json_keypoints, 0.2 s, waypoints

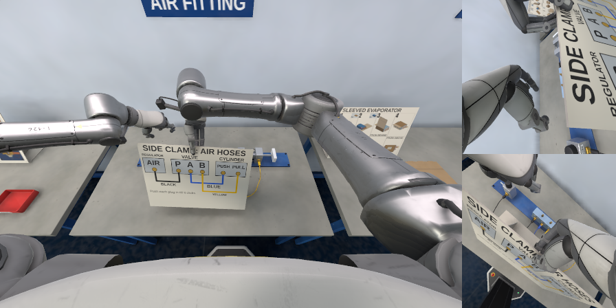R 481 141 325, -60 1 -80, 79 13 -59, 0, tips 17 41 133, 25 55 134, 6 53 134, -12 51 131. L 594 299 296, 31 15 -94, -44 90 0, 42, tips 12 -11 131, 16 -91 132, 7 -47 80, -11 -44 71. Base. Head 0 53. Camera 131 4 776, 59 0 -80, 0 -100 0
{"right": {"points": [552.6, 139.5, 420.8, 472.7, 139.7, 330.7, 488.6, 142.4, 318.8], "thumb": [17.1, 40.9, 132.8], "index": [24.6, 54.8, 134.4], "middle": [5.9, 53.3, 133.9], "ring": [-11.9, 51.1, 131.5]}, "left": {"points": [557.2, 280.8, 408.9, 580.2, 326.2, 295.9, 607.6, 270.8, 296.1], "thumb": [12.4, -11.0, 130.7], "index": [16.0, -90.8, 132.0], "middle": [6.5, -46.9, 79.8], "ring": [-10.9, -43.5, 71.0]}, "base": [0.0, 0.0, 0.000], "head": [0.000, 0.929]}

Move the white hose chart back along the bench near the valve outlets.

{"right": {"points": [552.0, 155.7, 385.6, 472.3, 161.3, 295.5, 488.3, 163.1, 283.6], "thumb": [17.1, 79.1, 111.7], "index": [19.7, 31.9, 121.5], "middle": [5.0, 43.5, 128.1], "ring": [-11.6, 47.2, 128.9]}, "left": {"points": [557.2, 280.2, 408.9, 580.1, 326.2, 295.9, 607.9, 269.9, 296.1], "thumb": [12.2, -10.9, 130.7], "index": [16.5, -91.3, 131.3], "middle": [6.2, -47.1, 79.2], "ring": [-11.0, -43.5, 70.4]}, "base": [0.6, 0.1, 0.000], "head": [-0.003, 0.929]}
